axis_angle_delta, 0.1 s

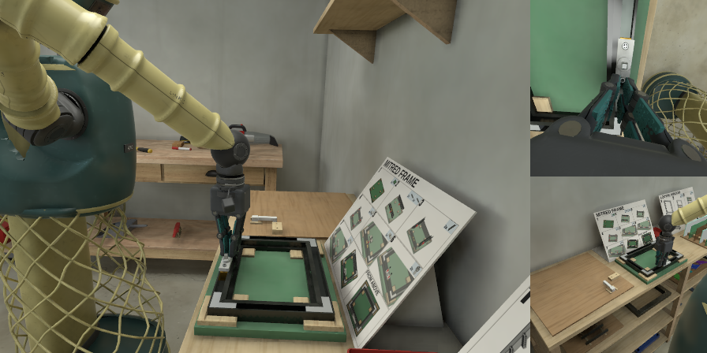R 638 -351 931, 0 -1 -100, -99 12 0, 8. Camera 814 -1078 1294, -13 96 -25, 99 14 3

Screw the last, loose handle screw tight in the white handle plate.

position: 0.8 -0.3 0.1; rotation: 0.00 0.00 -1.00 27.0; gripper: 0.5
